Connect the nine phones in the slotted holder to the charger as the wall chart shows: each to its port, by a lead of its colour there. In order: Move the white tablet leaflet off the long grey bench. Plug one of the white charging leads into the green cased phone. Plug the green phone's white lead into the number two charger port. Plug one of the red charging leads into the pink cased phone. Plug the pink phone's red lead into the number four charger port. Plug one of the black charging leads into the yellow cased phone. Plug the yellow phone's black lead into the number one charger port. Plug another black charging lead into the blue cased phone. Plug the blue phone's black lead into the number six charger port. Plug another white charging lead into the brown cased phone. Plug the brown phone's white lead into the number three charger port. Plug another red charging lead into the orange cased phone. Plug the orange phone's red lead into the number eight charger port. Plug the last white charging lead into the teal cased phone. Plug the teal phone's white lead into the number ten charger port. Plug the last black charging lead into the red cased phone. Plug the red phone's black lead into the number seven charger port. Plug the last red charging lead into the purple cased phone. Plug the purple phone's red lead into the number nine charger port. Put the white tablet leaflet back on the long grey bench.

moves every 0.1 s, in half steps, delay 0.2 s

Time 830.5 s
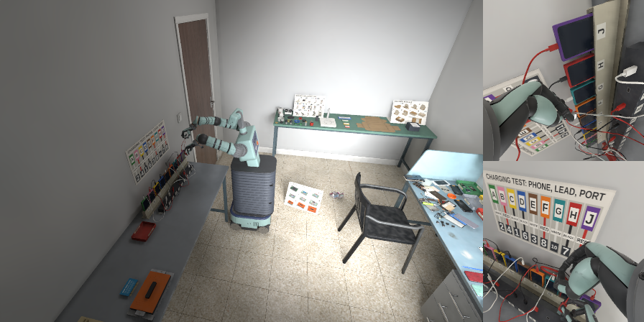C533 R374743718486581443401495516000t515532591i516543592m506537556e437738799 L372787725481548415598500478000t503458600i516475597m510445610e420731693

Lt502506501i501490503m499498498
Lt506517504i501482505m497495498
Lt507520504i502476506m496493497
Lt506515503i501478505m496496498
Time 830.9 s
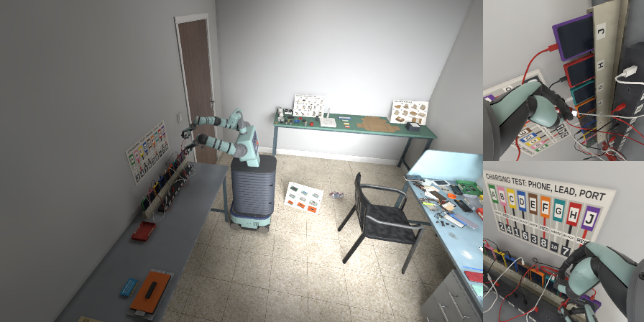C533 R374743718486581443401495516000t515532591i516543592m506537556e437738799 L372787725481548415598500478000t504462600i517468598m510443608e420731693

Lt504508501i500485503m497500499
Lt502504501i500492502m497502500
Lt502502501i500496501
hold
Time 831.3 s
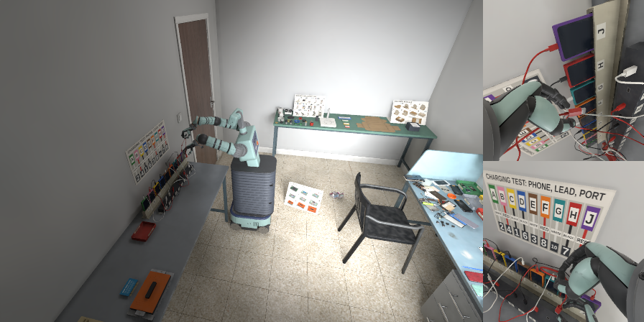C533 R374743718486581443401495516000t515532591i516543592m506537556e437738799 L372787725481548415598500478025t511479604i518444605m506439605e420731693

Li500499500
hold
hold
L504490511
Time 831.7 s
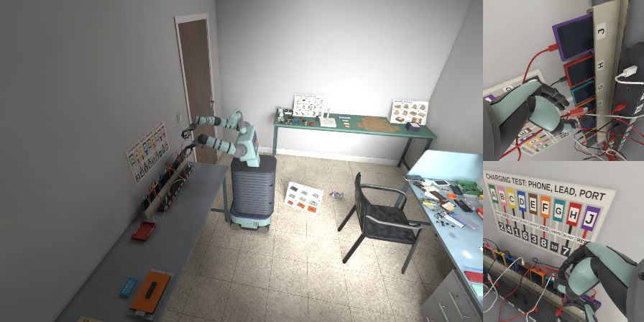C533 R374743718486581443401495516000t515532591i516543592m506537556e437738799 L372787725481548415598500478028t513481605i518441605m504440606e420731693

L509482525
L509474530
L510466529
L508462522
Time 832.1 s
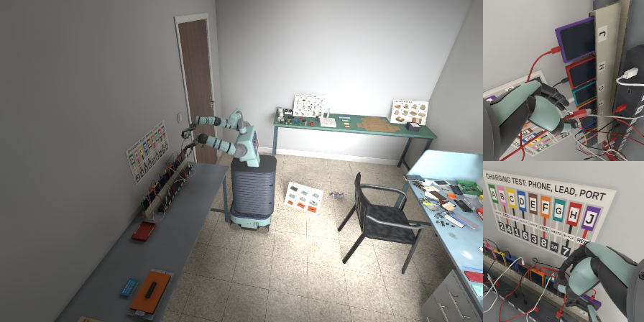C533 R374743717486581443401495516000t515532591i516543592m506537556e437738799 L372785729481549415598500478028t513481605i518441605m504440606e421729697

L504460514
L503470505
L503486502
hold
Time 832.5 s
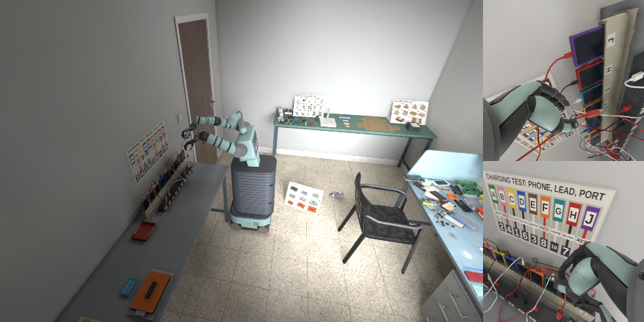C533 R374743718486581443401495516000t515532591i516543592m506537556e437738799 L373778733481548415598500478028t513481605i518441605m504440606e422726699

hold
R504496501500496500500
R506496502500490500500
R505496504500484500500
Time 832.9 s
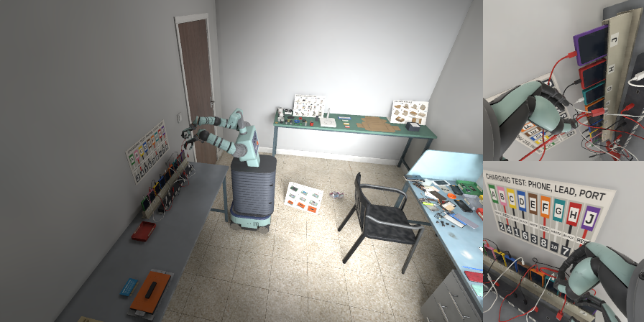C533 R374743718487581443401495516000t515532591i516543592m506537556e437738800 L373777733481548415598500478028t513481605i518441605m504440606e423725699

R503498505500480500500
R506498505499474502500
R506498505499472502500 L503496500
R505496504500474500500
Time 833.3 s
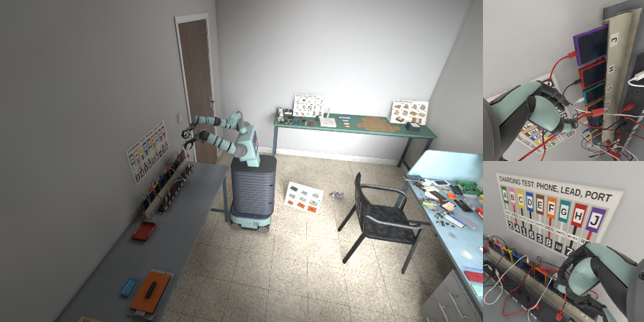C533 R375743718494581442400495503000t515532591i516543592m506537556e436740802 L373777733481548415598500478028t513481605i518441605m504440606e423725699

R505496504500478500500
R506498502500484500500
R506498502500488500500
hold
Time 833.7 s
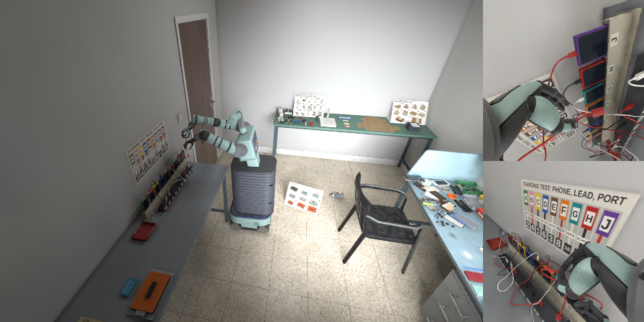C533 R376743719505581442401495484000t515532591i516543592m506537556e435743803 L373777733481548415598500478028t513481605i518441605m504440606e423725699

hold
hold
hold
hold
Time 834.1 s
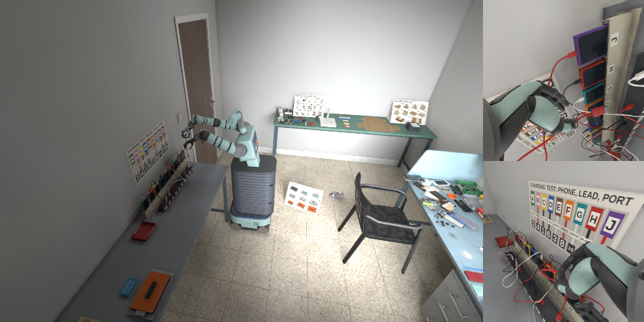C533 R376744719507581442402495480000t515532591i516543592m506537556e435743803 L373777733481548415598500478028t513481605i518441605m504440606e423725699

hold
hold
L502516494498490493500
L500538487494478485500
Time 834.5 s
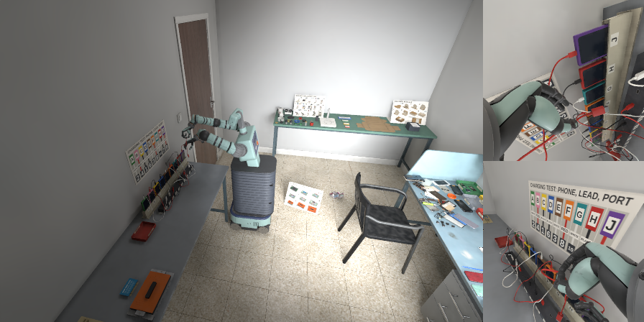C533 R376743719507581442402495480000t515532591i516543592m506537556e435743803 L373777733481548415598500478028t513481605i518441605m504440606e423725699

R502496501 L498550480491472483500
L496550476491474483500
L498540473494486488500
L500526472
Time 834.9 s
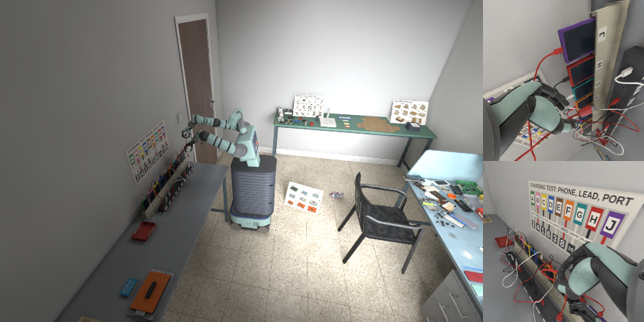C533 R376743719507581442402495480000t515532591i516543592m506537556e435743802 L373786729501545411599489495028t513481605i518441605m504440606e421731705

L502512481
hold
hold
hold
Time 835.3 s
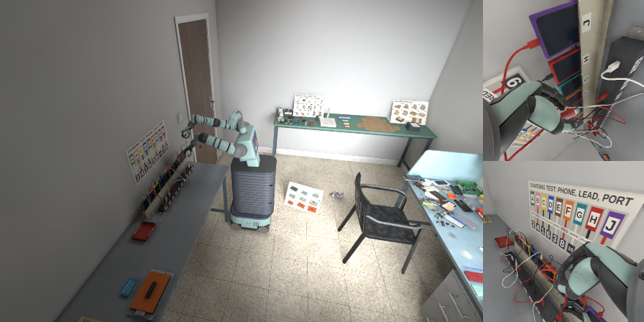C533 R376743718507581442402495480000t515532591i516543592m506537556e435743802 L373791724506543410599485499028t513481605i518441605m504440606e420733703

hold
L506494502t500497500i500503500m499503500
L506492505t500495499m500502499
L506492505t501488497i500507498m500504498
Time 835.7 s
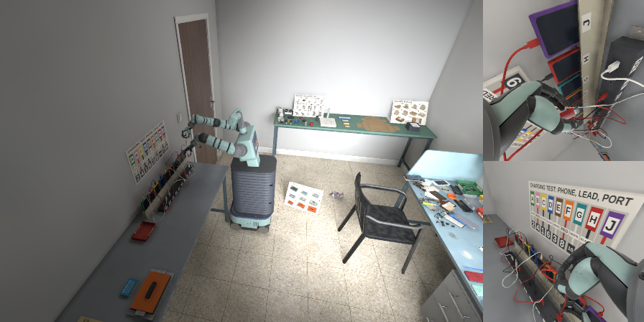C533 R376743719507581442402495480000t515532591i516543592m506537556e435743802 L373791725506543410599485499028t513481605i518441605m504440606e420733703

L506492505t500497500i500502500m500501500
Lt501493499i500505499m500503500
Lt499505501i500498501m500500501
Lt499502501i500500501m500501501
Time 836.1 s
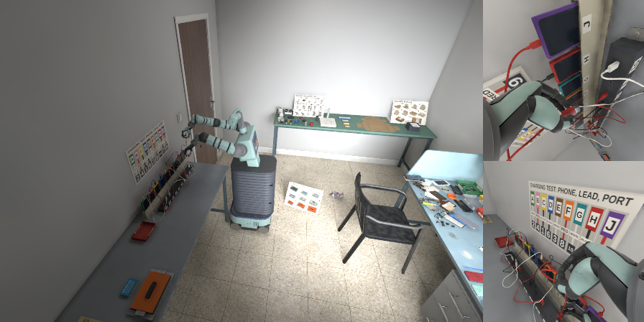C533 R376743719507581442402495480000t515532591i516543592m506537556e435743802 L374790726505543410599485499016t513473604i518446605m504443605e420732704

Lt499499501i500502501m500504501
Li500505500m500505500
Lt500495500i500506500m500506500
Lt500495500i500506500m500506500
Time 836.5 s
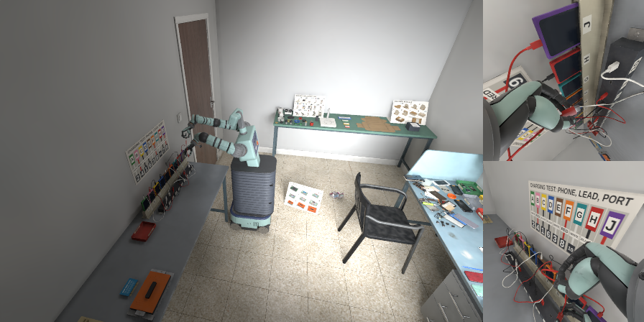C533 R376743719507581442402495480000t515532591i516543592m506537556e435743802 L373790726505543410599485499014t512473605i518447606m504446606e420732704

Lt500495500i500506500m500506500
Lt500500499m500506500
Lt501494498i500505498m500502498
Lt502484494i499510496m500504497
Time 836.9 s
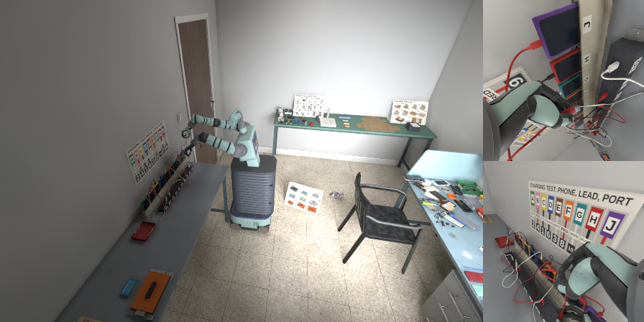C533 R376743719507581442402495480000t515532591i516543592m506537556e435743802 L373790726505543410599485499005t512470605i518453606m504452606e420732704

Lt503475489i499514493m500506496
Lt503474488i499515492m500507496
Lt503475489
Lt503476489m501508496
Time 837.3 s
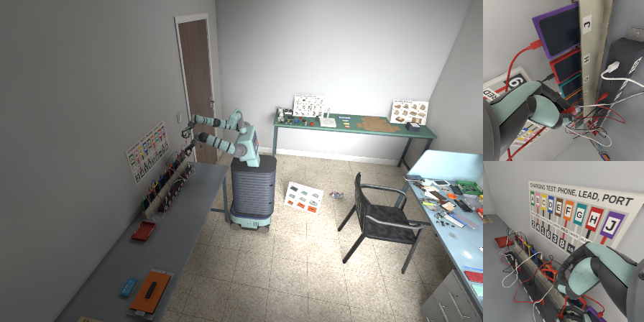C533 R376743719507581442402495480000t515532591i516543592m506537556e435743802 L373790725505543410599485499002t513469604i519455605m503453605e420732704

Li502517493m501507497
hold
Lt502479491m500506498
Lt501490497i501507497m500503499
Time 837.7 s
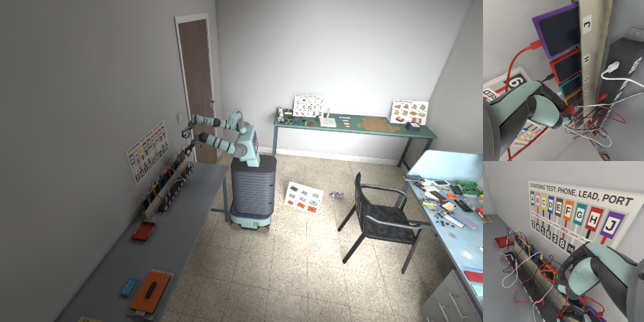C533 R376743719507581442402495480000t515532591i516543592m506537556e435743802 L373790725505543410599485499002t513468604i515453605m503454605e420732704

Lt500501500i499500500m500500499
Li499499500m500499500
Lt500501500i499498500m500498500
Lt500501499i499498499m500498499
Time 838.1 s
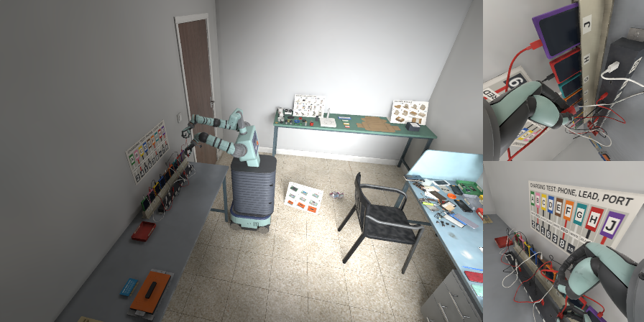C533 R376743719507581442402495480000t515532591i516543592m506537556e435743802 L373790725505543410599485499005t513470605i515452606m503453605e420732704

Lt500503499i499496499m500496499
Lt500509500i500490500m500490500
Lt500509501i502490500m500490501
hold
